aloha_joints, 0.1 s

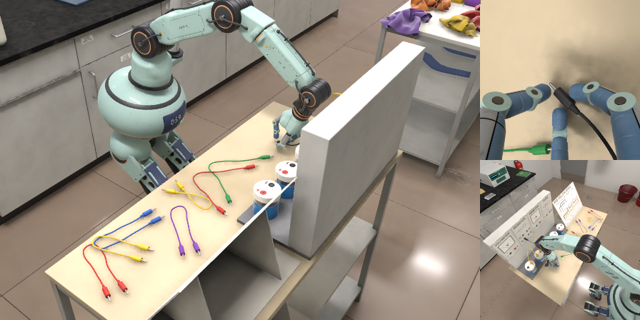R joints 6 47 69 6 80 7, 489 -35 22, -43 12 -90, 86 -25 -44, 25, tips 0 -20 147, 18 10 146, -18 10 147. Torso joints 205. Base. Camera 1004 -1303 984, -37 70 -61, 88 48 2
[0.106, 0.818, 1.204, 0.098, 1.396, 0.130, 0.17, 0.000, -0.020, 0.147, 0.018, 0.010, 0.146, -0.018, 0.010, 0.147, 0.205, 0.000, 0.000, 0.000]

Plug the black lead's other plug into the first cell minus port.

[0.107, 0.825, 1.203, 0.098, 1.389, 0.129, 0.17, 0.000, -0.020, 0.147, 0.018, 0.010, 0.147, -0.018, 0.010, 0.147, 0.205, 0.000, 0.000, 0.000]
